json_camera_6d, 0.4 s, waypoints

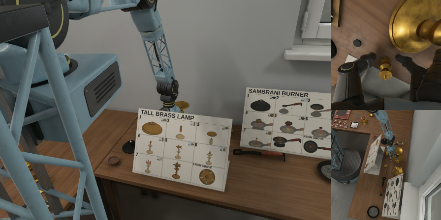R 30 129 1282, 7 87 50, 98 -16 15, 51, tips 0 -38 176, 30 125 157, 0 36 178, -30 125 157. Camera 805, -7 -86 -50
{"arm": {"position": [0.030, 0.129, 1.282], "rotation": [-0.207, -0.475, 0.856, 0.976, -0.162, 0.146], "gripper": 0.051, "thumb": [0.000, -0.038, 0.176], "index": [0.030, 0.125, 0.157], "middle": [0.000, 0.036, 0.178], "ring": [-0.030, 0.125, 0.157]}}

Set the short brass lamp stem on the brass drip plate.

{"arm": {"position": [0.040, 0.148, 1.250], "rotation": [-0.207, -0.474, 0.856, 0.976, -0.162, 0.146], "gripper": 0.051, "thumb": [0.000, -0.039, 0.176], "index": [0.030, 0.125, 0.156], "middle": [0.000, 0.036, 0.178], "ring": [-0.030, 0.125, 0.157]}}
